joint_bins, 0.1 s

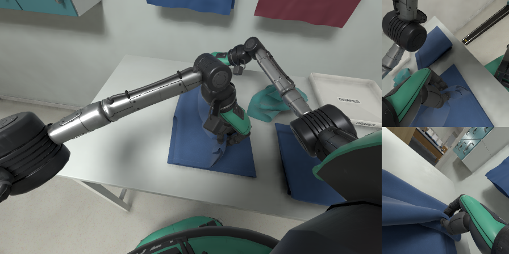R joints 44 35 -17 63 77 -62 -59, 640 -308 54, 22 12 -97, 66 71 24, 0, tips 15 42 122, 18 58 126, 5 56 126, -13 50 122, -28 51 109. L joints 73 -5 -80 86 79 -77 -31, 305 -209 106, 9 18 -98, 46 87 20, 0, tips 14 -40 123, 18 -55 126, 3 -54 126, -13 -48 122, -28 -50 109. Torso joints 264. Base. Head -20 49. Camera 117 -27 507, 54 -23 -81, -34 -94 4

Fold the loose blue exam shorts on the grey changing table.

125 126 132 124 135 129 116 0 128 128 128 128 128 128 128 128 128 128 128 128 128 128 128 129 122 120 120 128 132 127 0 128 128 128 128 128 128 128 128 128 128 128 128 128 128 128 129 128 128 128 128 128
